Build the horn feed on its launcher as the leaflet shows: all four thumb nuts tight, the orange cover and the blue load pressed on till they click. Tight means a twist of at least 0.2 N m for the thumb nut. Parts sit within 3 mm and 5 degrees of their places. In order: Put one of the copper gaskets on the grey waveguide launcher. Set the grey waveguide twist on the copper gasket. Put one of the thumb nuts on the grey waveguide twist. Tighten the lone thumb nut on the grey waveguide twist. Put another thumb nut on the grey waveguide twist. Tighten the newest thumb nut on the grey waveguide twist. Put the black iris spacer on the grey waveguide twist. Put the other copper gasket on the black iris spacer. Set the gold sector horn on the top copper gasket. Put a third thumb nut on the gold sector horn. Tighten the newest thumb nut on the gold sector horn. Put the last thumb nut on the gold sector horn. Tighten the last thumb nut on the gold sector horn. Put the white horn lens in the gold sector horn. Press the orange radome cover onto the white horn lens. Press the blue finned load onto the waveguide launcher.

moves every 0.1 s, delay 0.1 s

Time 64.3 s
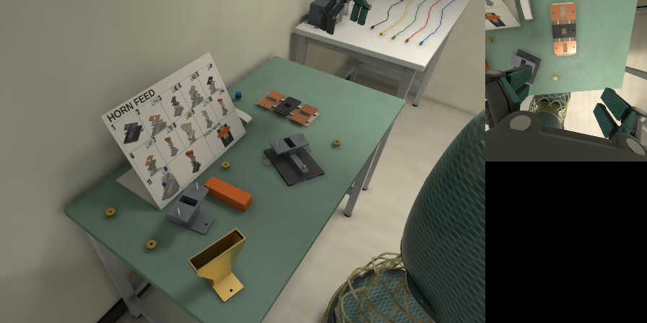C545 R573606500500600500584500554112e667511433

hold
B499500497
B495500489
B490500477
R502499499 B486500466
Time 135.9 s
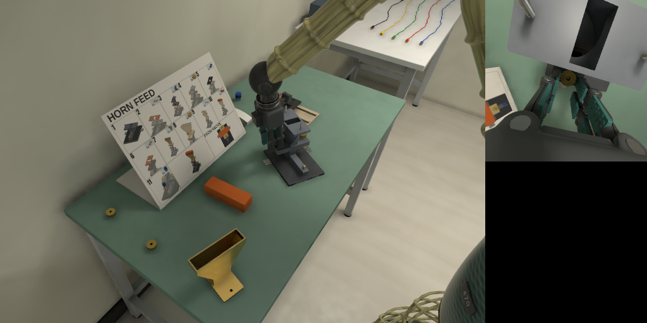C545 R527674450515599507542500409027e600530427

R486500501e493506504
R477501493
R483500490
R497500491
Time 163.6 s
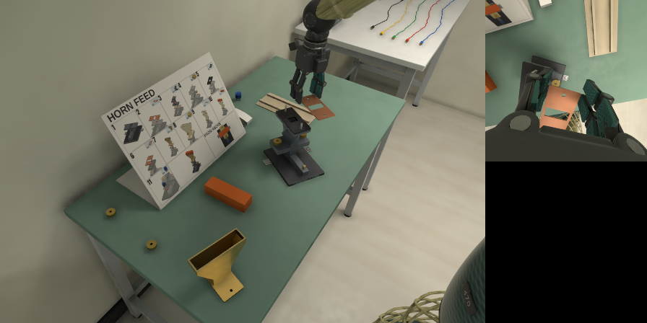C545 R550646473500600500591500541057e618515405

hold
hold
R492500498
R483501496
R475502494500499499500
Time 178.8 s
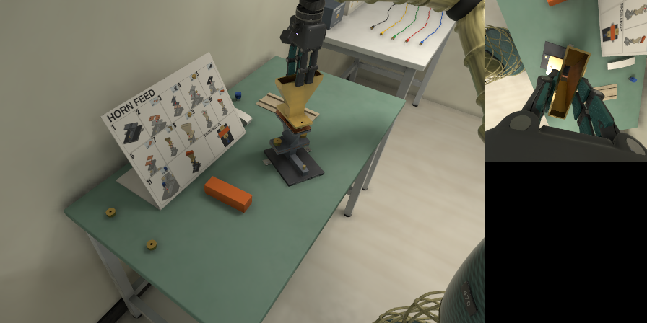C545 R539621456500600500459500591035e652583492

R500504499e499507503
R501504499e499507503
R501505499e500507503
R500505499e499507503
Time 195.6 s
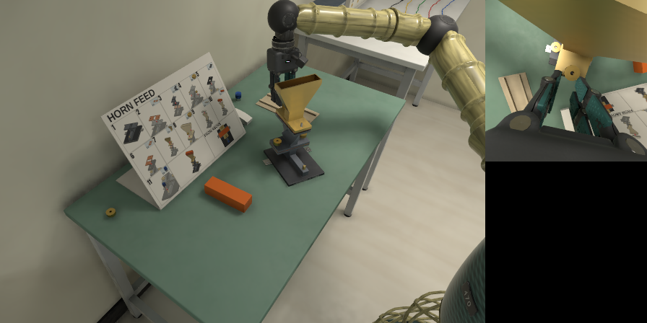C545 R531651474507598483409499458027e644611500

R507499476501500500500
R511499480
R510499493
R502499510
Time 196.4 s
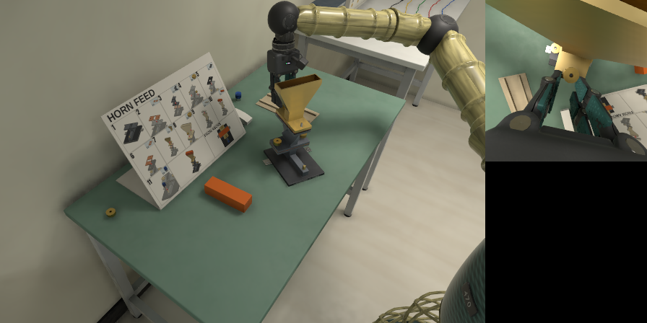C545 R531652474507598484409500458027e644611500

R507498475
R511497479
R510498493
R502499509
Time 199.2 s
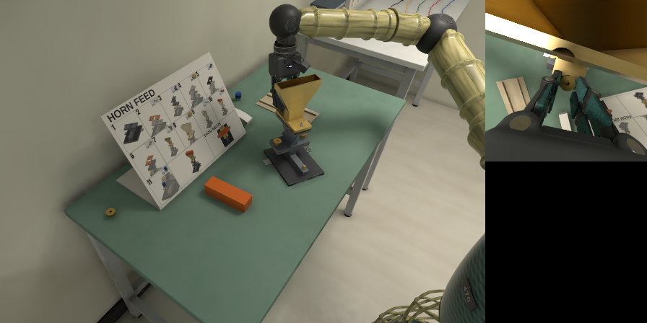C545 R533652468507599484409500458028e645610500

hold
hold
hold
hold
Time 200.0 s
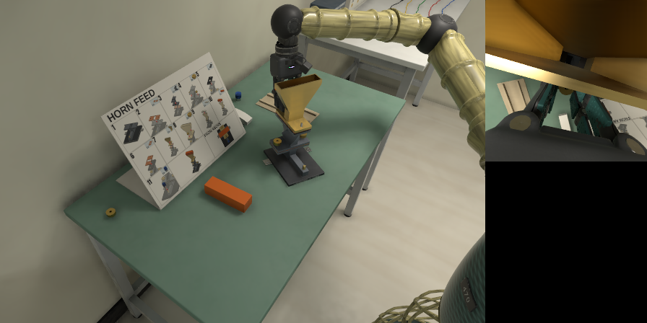C545 R534651468507599484409500458028e646612500

R489501519
R491503506
R499502488
R508498475
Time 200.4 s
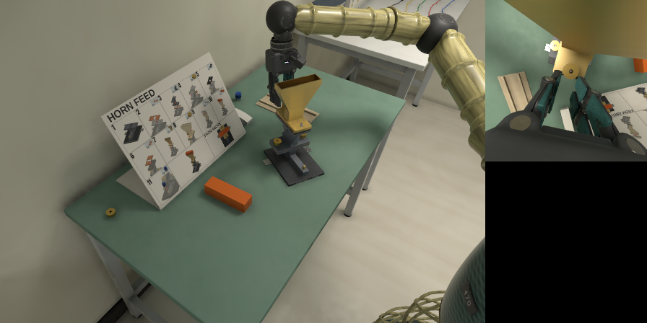C545 R531652473507598484409500459028e645610500

R511498480
R509498493
R501499510
R494499521e499505501
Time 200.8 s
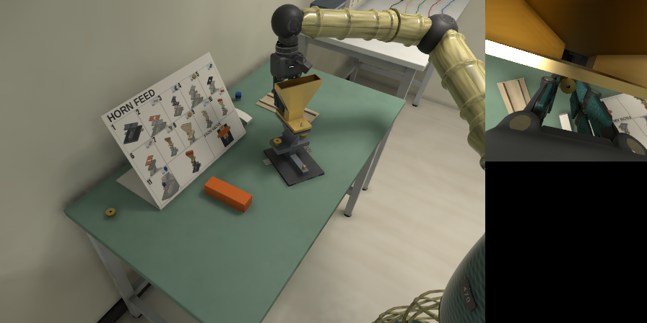C545 R534651468507599484409500458028e646611500

R490500516
R491501505
R499502489
R507499476
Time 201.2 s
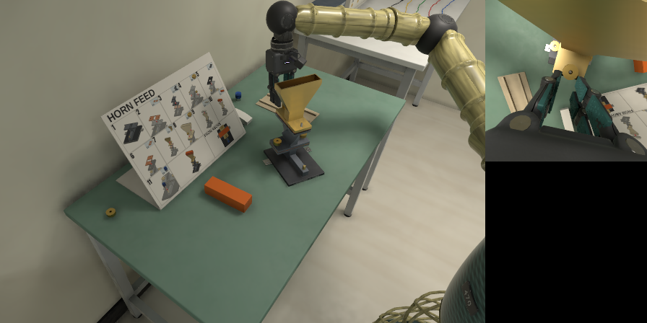C545 R531652473507598484409500459028e645611500

R511498480
R509498494
R501498510
R493499520
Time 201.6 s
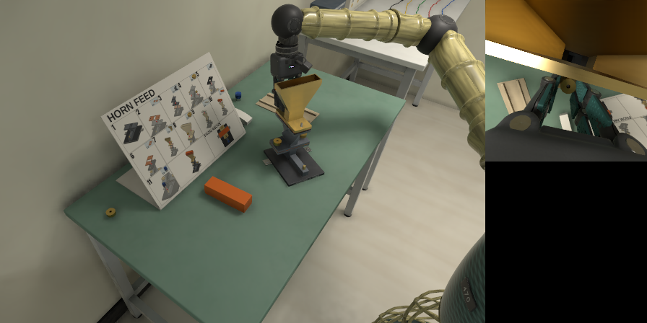C545 R534651468507599484409499458028e646612500

R490500516
R491501505
R499502489
R507500477
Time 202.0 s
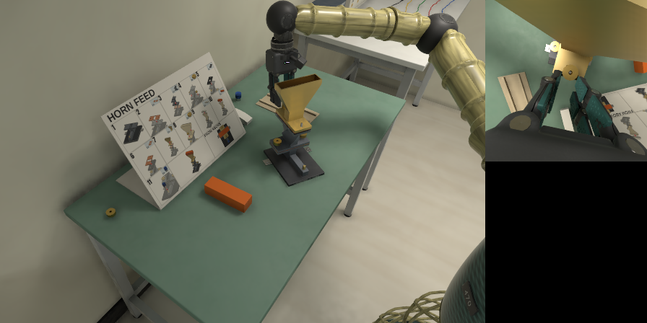C545 R531651473507598484409500458028e645610500

R511498481
R509498494
R501498510
R494499520
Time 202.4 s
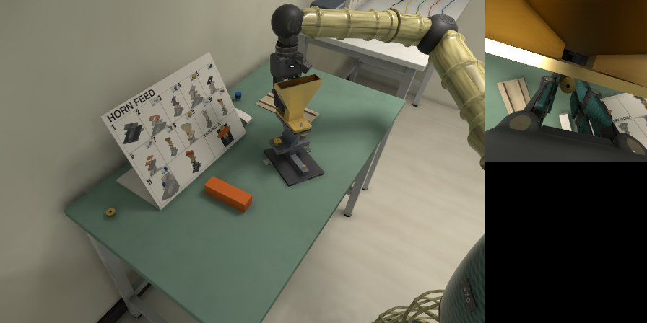C545 R534651468507599484409499458028e646612500

R490500516
R490502504
R499502488
R507499476
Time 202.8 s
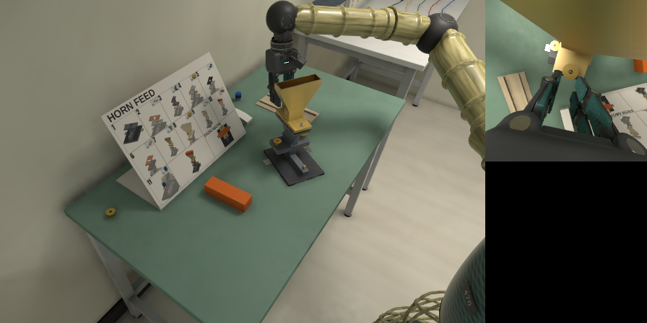C545 R531652473507598484409500458028e645610500

R506498479
R501498488
hold
hold
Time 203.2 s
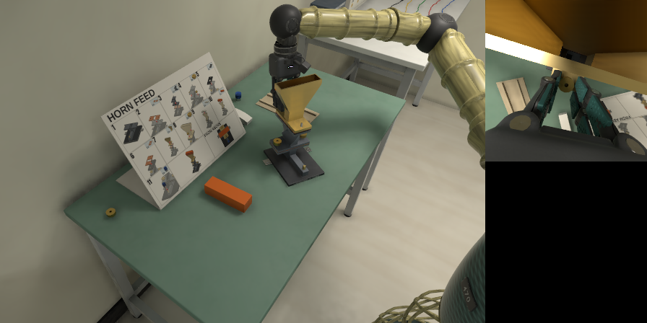C545 R533652468507599484409500458028e645610500

R503499498
R507499502
R501499513
R493500522e499506501
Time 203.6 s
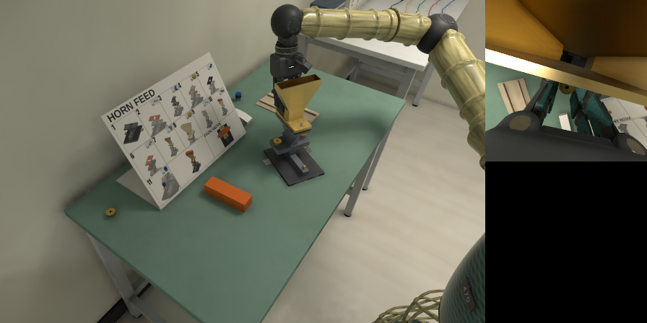C545 R534651468507599484409500458028e646611500

R489500518
R491503506
R499502488
R508499475
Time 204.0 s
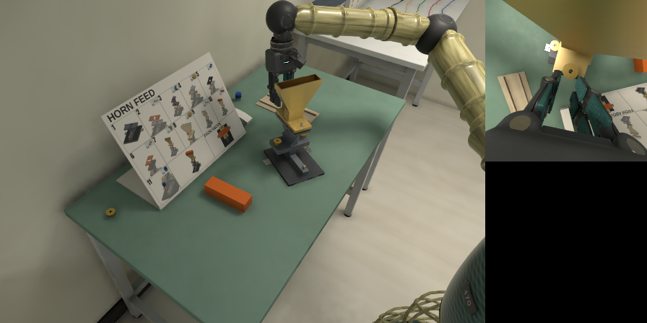C545 R531652473507598484409500459028e644611500

R511498480
R509498493
R501498510
R494498521
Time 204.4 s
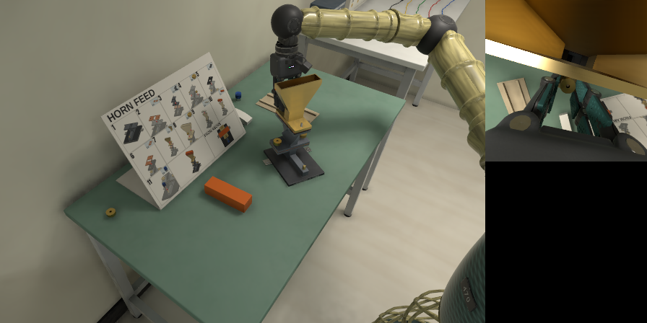C545 R534652468507599484409499458028e646612500

R490500517
R490502504
R499502488
R508500476
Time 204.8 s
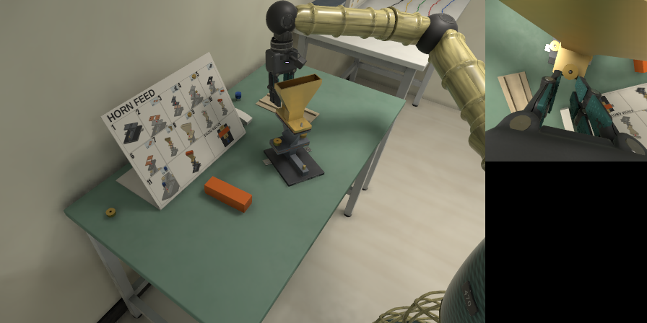C545 R531651473507598484409500458028e645610500

R511499481
R509498494
R501498511
R493499521
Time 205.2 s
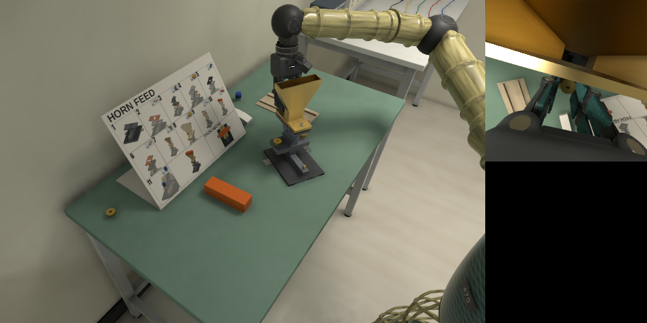C545 R534651468507599484409499458028e646612500

R490500517
R491501505
R498501488
R507499476
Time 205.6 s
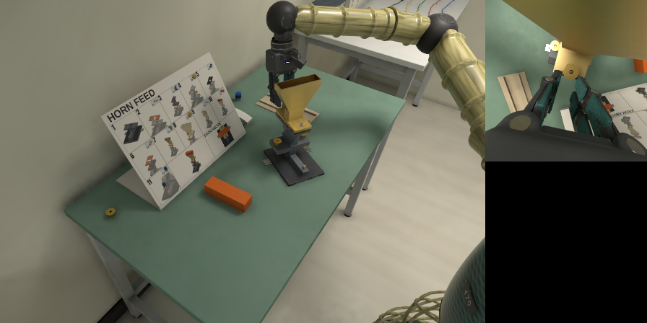C545 R531652473507598484409500459028e645610500

R512498480
R510498493
R501498510
R494498521
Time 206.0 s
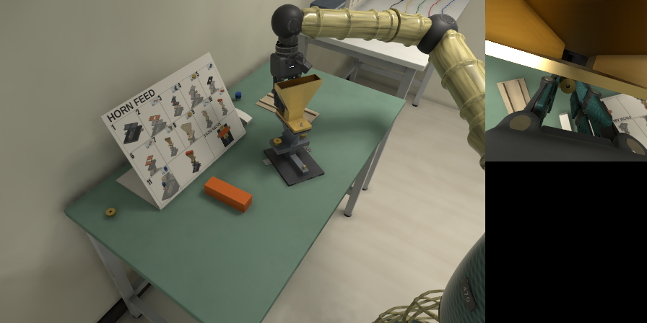C545 R534652468506599484409499458028e646611500

R490500517e494502500
R490502505e491499499
R499503488
R506499476501497500500
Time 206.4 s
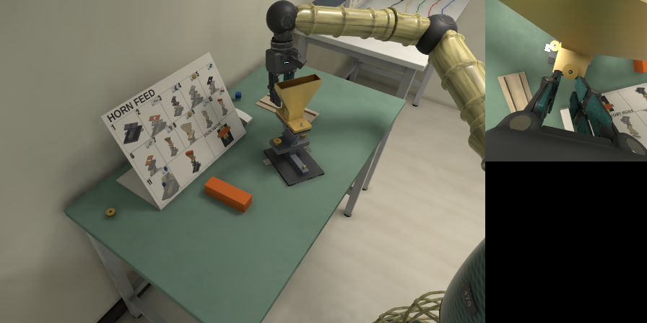C545 R531651473507598484409500459028e644611500

R503497484501482501500
R497496497500469501500
R496497501500476500500
R499499500500491499486
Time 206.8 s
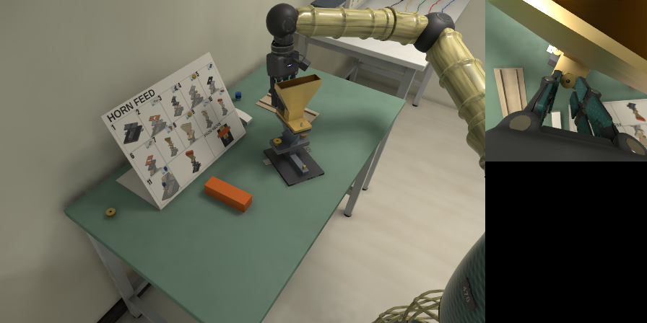C545 R531651470511599487425499434027e641608499

R500500500500498500500
hold
hold
hold
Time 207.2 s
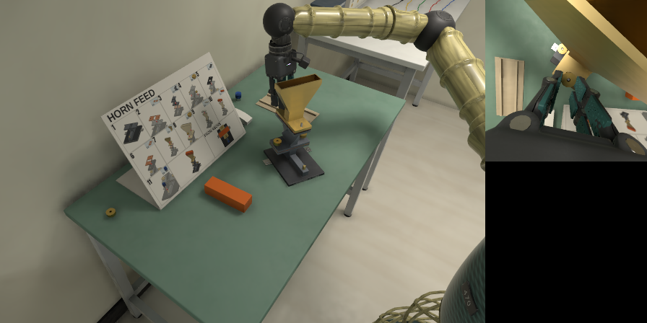C545 R531651469512599488428500430024e642609499

hold
R500501501500509500500
R501501501500515500500
R501500501500511501500
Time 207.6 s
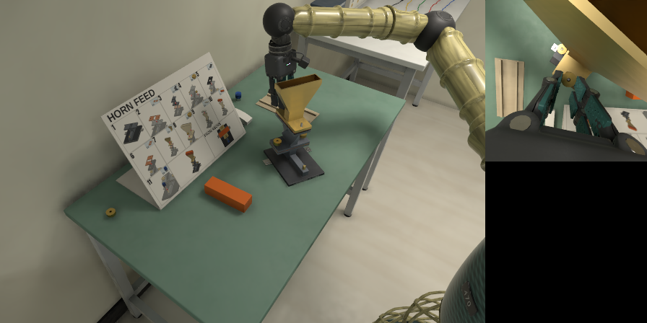C545 R532651470511598487423500436024e643609499

hold
hold
R501500500500508500500
R502500500500514500500
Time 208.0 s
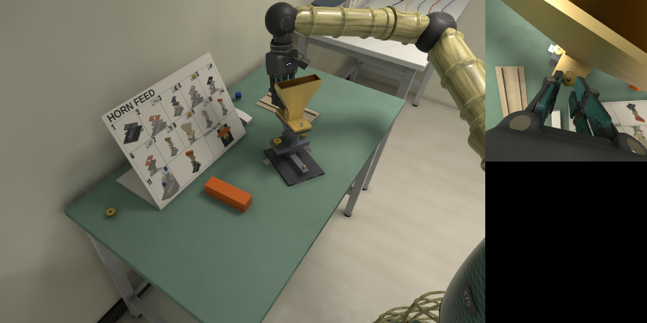C545 R532651470510599486418500442023e644610500

R501500500500511500500
hold
hold
R501500500500505500500
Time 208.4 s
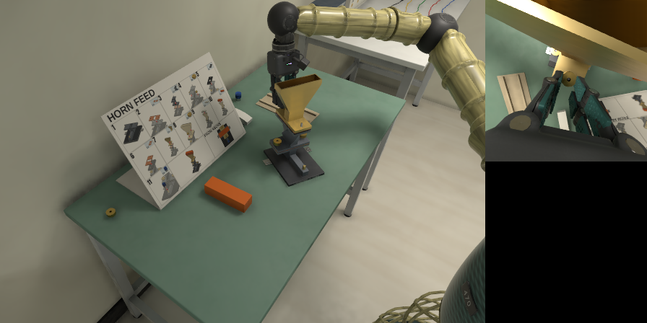C545 R532651470508599485412500453023e645611500

R501500500500509500500
R502500500500511500500
R502500500500511500500
R501500500500507500500
